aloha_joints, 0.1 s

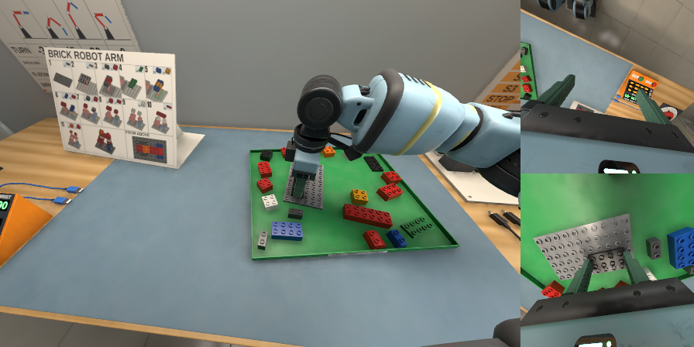R joints 129 33 -86 101 93 -94 -1, 528 -134 31, 1 0 -100, -94 35 -1, 57. L joints 50 136 21 109 -35 101 -151, 332 350 320, 0 0 -100, 0 100 0, 110. Torso joints 244. Base. Head -5 45. Camera 242 -7 363, 70 -6 -71, -9 -100 0
[0.867, 2.371, 0.360, 1.907, -0.604, 1.763, -2.643, 1.00, 2.253, 0.577, -1.502, 1.767, 1.618, -1.648, -0.024, 0.51, 0.244, 0.000, 0.000, 0.000, -0.091, 0.790]

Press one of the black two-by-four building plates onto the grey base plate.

[0.861, 2.373, 0.361, 1.903, -0.604, 1.762, -2.644, 1.00, 2.228, 0.581, -1.516, 1.769, 1.594, -1.627, -0.028, 0.42, 0.243, 0.000, 0.000, 0.000, -0.091, 0.789]
